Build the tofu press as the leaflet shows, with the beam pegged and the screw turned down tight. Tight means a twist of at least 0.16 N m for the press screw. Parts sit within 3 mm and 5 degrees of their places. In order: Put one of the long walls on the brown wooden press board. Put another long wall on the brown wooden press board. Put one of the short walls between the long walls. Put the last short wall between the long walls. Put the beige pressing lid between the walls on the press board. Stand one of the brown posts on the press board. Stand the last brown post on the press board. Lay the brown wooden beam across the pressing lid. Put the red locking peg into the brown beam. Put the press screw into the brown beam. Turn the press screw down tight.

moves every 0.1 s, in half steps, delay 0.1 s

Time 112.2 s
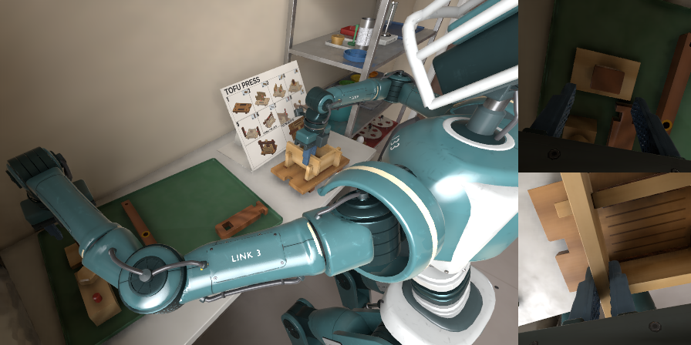C540 R543635427500600500575500566011e611582459 L396629351486597518577499564062e466590300

hold
R500506500
R500512500
R500518500
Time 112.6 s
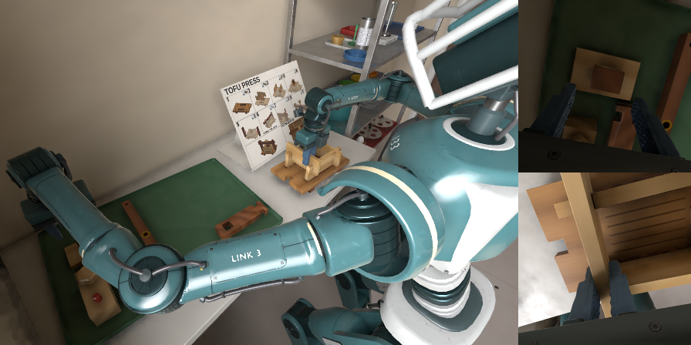C540 R543636427501600500575500566011e610582459 L396629351486597518577499564062e466590300

R500520500e502502501
R500522500
R500518500
R500516500
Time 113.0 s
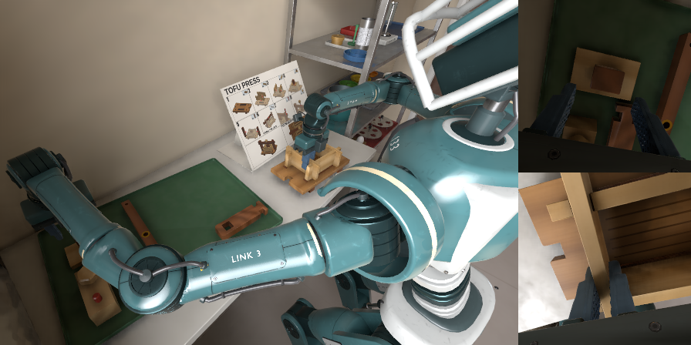C540 R543640427500600500575500566011e610583459 L396629351486597518577499564062e466590300

R500512500
R500508500
R500510500
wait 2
R500508500500500500523
R500506500
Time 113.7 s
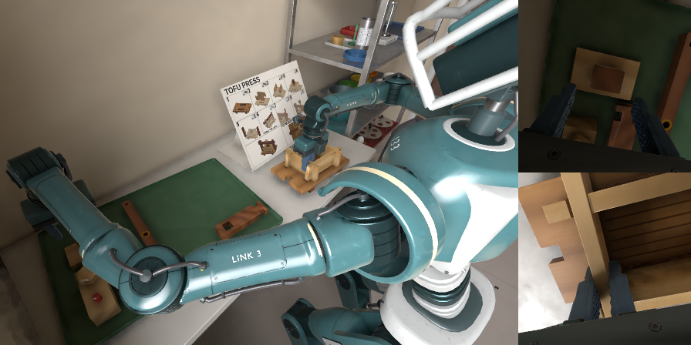C540 R543642427500600500575500566011e610585459 L397628351486597518577499564062e466590300

R498502499
hold
hold
R500498500
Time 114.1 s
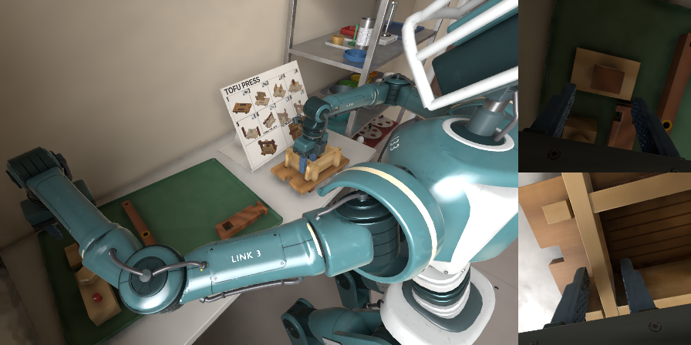C540 R543642426500600500575500566034e610585459 L396629351486597518577499564062e466590300

hold
hold
R500484500 L499504502
R500466500 L498506504
R504450502499500502500 L498510504
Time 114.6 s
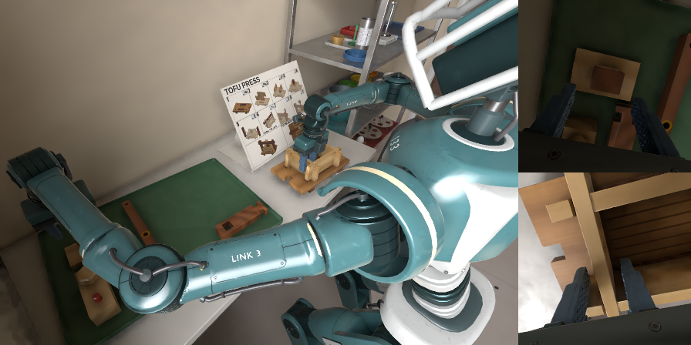C540 R543638426500600500575500566034e610583459 L396629352486597518577499564062e466590300

R507444503498500504500 L497512503
R515442506495502507500 L497514503
R523450507493504512500 L497516503
R537460511490504520500 L497516503
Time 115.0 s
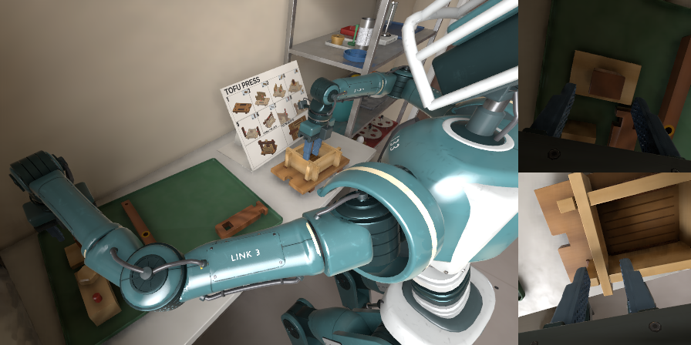C540 R545628427496600498576504565034e614579460 L396632352486597518577499564062e466591301

R546466515486506522500 L497514503
R555472519484508528500 L497512501
R561474521482508532540 L499514502
R564474522482508534540 L498512504
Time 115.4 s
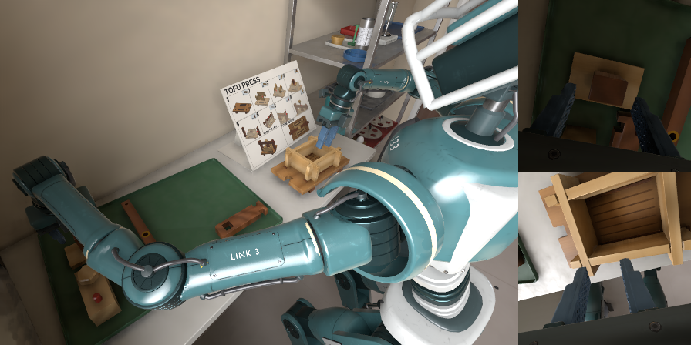C540 R555621431477597488576525560036e634580462 L395635353486597518577499564062e466592302

R565474521480508533540 L498512506
R563478520481508531540 L498512506
R561484521482510532540 L498514504
R560492523480508533540 L498514504
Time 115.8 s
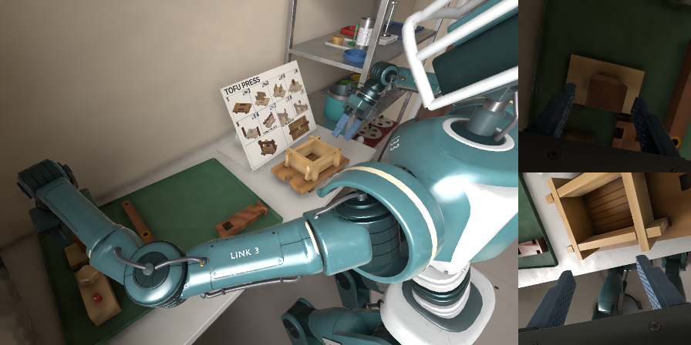C540 R569615436454586477570551550072e665583455 L395637354486597518577499564062e466593303

R562500522480508533534 L498514504
R564508522482508534500 L496514505
R565514521482508534500 L496514505
R566516523482510534500 L497514503502500501500
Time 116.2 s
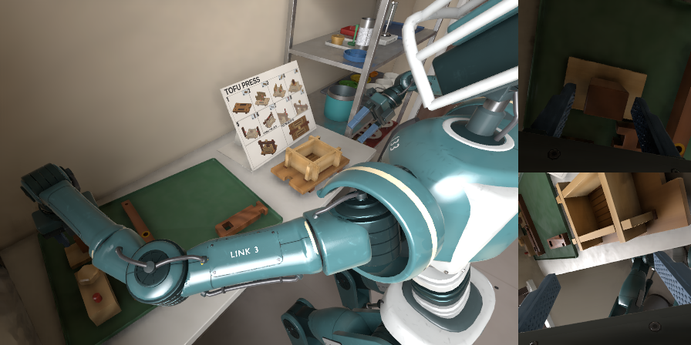C540 R582616440433567469557574536108e689580438 L394641355486597518577499564062e466594304

R564514524483510530500e543476433 L497514503
R548510520489508521500e530506454 L497510501
R528506512495504513500e518530473
R514504502497500507500e510542482 L500502500e498496499
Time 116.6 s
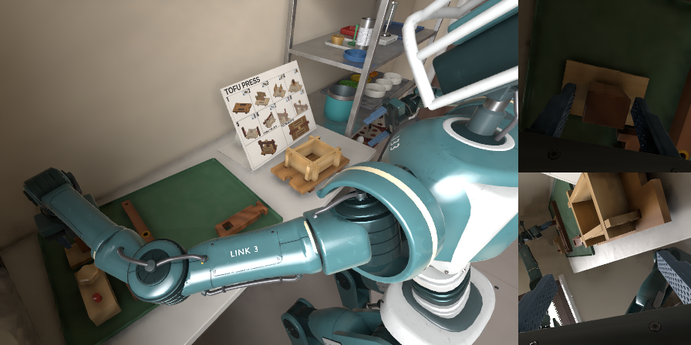C540 R594618445419550468543587524110e700576423 L393643355485597519577499564062e466594305

R514504502496500505500e508544482 L500502500
R515504506495502507500e506544481
R514506504495502507500e504550480 L500504500
R512504503497500507500e503542482 L499502502
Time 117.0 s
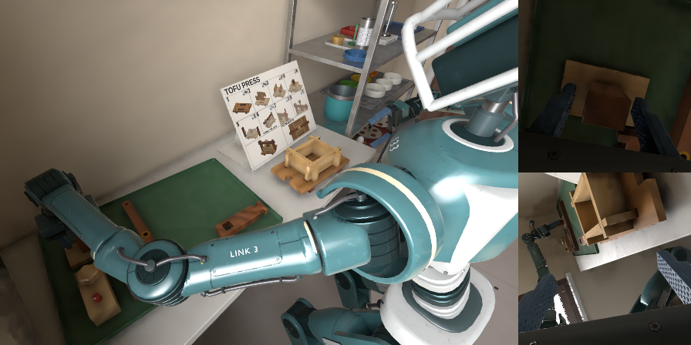C540 R597619446417544467539589521110e702585419 L393643355485597519577499564062e466595305

R514506504497500507500e503536482 L499504502
R513504505495502507500e500534485 L500502500
R519504506494502508500e501540477 L500504500
R528506510493504512500e497562466 L499506502
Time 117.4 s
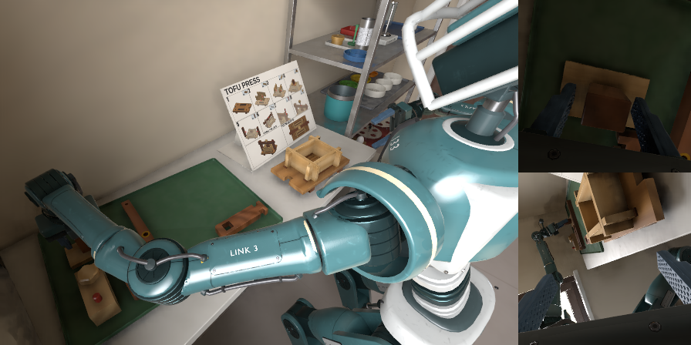C540 R600620447414539467535592518110e703593415 L393644355485597519577499564062e466594305

R527508509492504514500e492566466 L498506504
hold
hold
hold
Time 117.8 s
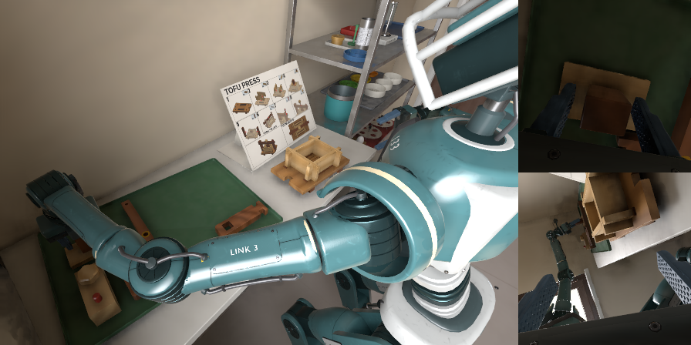C540 R604621449411531467528595513110e702604409 L393645356485597519577499564062e466595306

L500500500500500500460
L502500501500500500460
L500500500500500500460
L500500500500500500460
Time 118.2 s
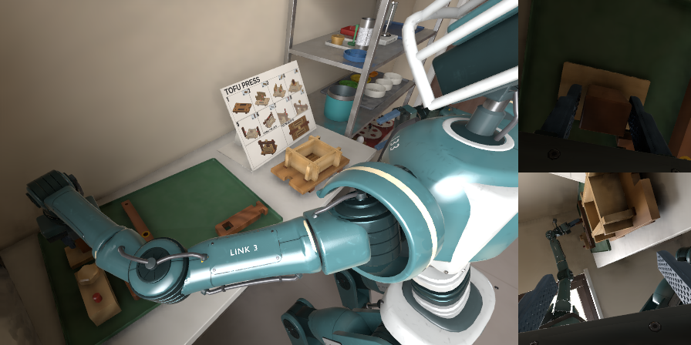C540 R604621448411531467528595513110e702604409 L393645356485597519577499564041e466595306

L500500500500500500460
hold
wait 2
L500494500
L500486500
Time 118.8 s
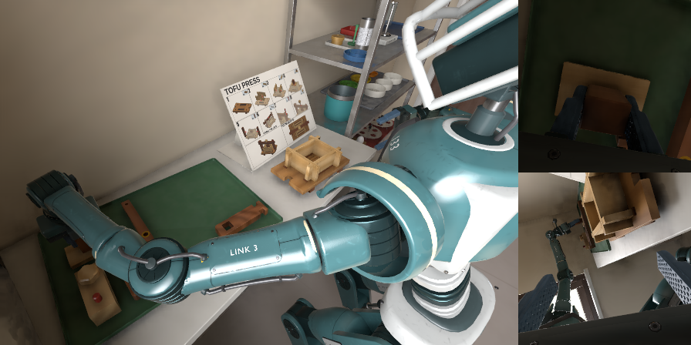C540 R604621448411531467528595513110e702604409 L393645356485597519577499564039e466595306

L500474500
L500466500
L501460498
L503454499
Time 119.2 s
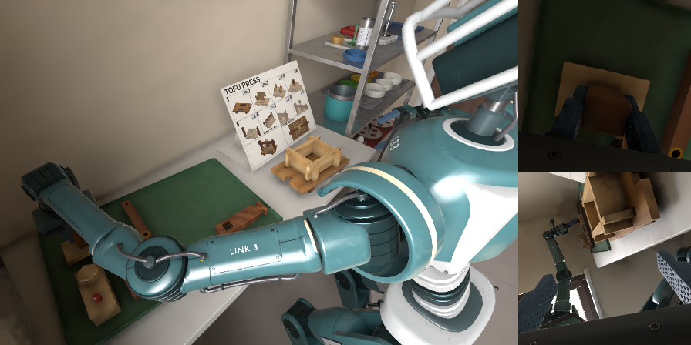C540 R604621448411531467528595513110e702604409 L393638356485597519577499564039e465592305

L508448501
L517444505
L531454515
L544464525
